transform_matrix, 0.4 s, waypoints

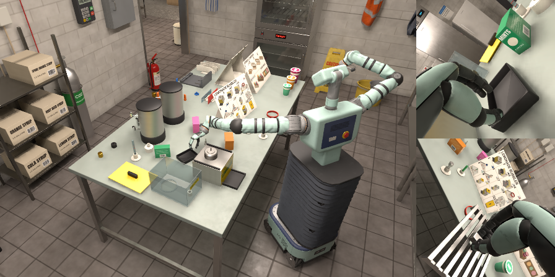R 376 -307 358, 7 -5 -100, 50 86 0, 6, tips 13 29 106, 16 47 105, 4 47 105. L 415 707 60, -23 29 -93, 27 -90 -34, 30, tips 13 -18 104, 18 -61 105, 4 -62 105. Base. Camera -1017 1227 1314, 72 -31 -61, -40 -92 0
right matrix: -0.861 0.504 0.071 0.376 0.502 0.864 -0.046 -0.307 -0.084 -0.004 -0.996 0.358; gripper: 0.006; thumb: 0.013 0.029 0.106; index: 0.016 0.047 0.105; middle: 0.004 0.047 0.105
left matrix: 0.934 0.271 -0.232 0.415 0.331 -0.899 0.286 0.707 -0.131 -0.344 -0.930 0.060; gripper: 0.030; thumb: 0.013 -0.018 0.104; index: 0.018 -0.061 0.105; middle: 0.004 -0.062 0.105
base: 0.000 0.000 0.000

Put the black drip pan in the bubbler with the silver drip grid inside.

right matrix: -0.861 0.504 0.072 0.376 0.502 0.864 -0.046 -0.307 -0.085 -0.003 -0.996 0.358; gripper: 0.000; thumb: 0.015 0.060 0.092; index: 0.017 0.030 0.096; middle: 0.004 0.036 0.100
left matrix: 0.935 0.270 -0.231 0.416 0.331 -0.900 0.285 0.706 -0.131 -0.343 -0.930 0.059; thumb: 0.013 -0.017 0.104; index: 0.018 -0.061 0.104; middle: 0.004 -0.060 0.105
